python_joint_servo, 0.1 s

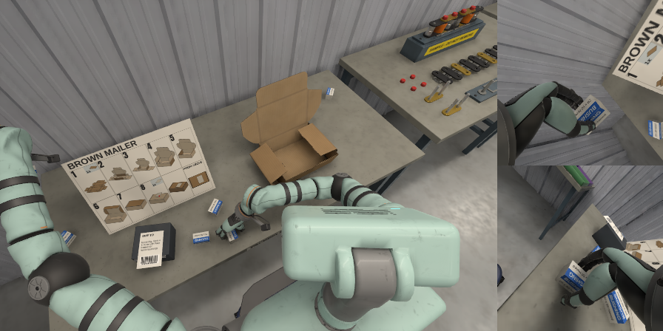R joints 53 27 -59 108 77 -76 18, 376 61 26, 0 0 -100, 14 99 0, 55, tips 13 6 105, 18 73 105, 3 74 105. L joints 90 60 -42 46 72 -95 25, 674 507 353, -5 46 -89, -99 -12 0, 27, tips 14 -18 105, 18 -58 105, 4 -58 105. Torso joints 232. Base. Camera 78 138 896, 50 -25 -83, -47 -88 -2
right.servo_j([0.928, 0.467, -1.026, 1.885, 1.335, -1.324, 0.315])
right.gripper.move(0.055)
right.move_thumb(0.013, 0.006, 0.105)
right.move_index(0.018, 0.073, 0.105)
right.move_middle(0.003, 0.074, 0.105)
left.servo_j([1.569, 1.040, -0.726, 0.798, 1.258, -1.657, 0.433])
left.gripper.move(0.027)
left.move_thumb(0.014, -0.018, 0.105)
left.move_index(0.018, -0.058, 0.105)
left.move_middle(0.004, -0.058, 0.105)
torso.move(0.232)
base.move(0.000, 0.000, 0.000)

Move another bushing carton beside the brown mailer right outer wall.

right.servo_j([0.918, 0.466, -1.030, 1.878, 1.323, -1.312, 0.301])
right.move_index(0.017, 0.073, 0.105)
left.servo_j([1.569, 1.040, -0.726, 0.799, 1.258, -1.659, 0.434])
left.gripper.move(0.013)
left.move_thumb(0.016, -0.045, 0.095)
left.move_index(0.017, -0.041, 0.100)
left.move_middle(0.003, -0.048, 0.102)
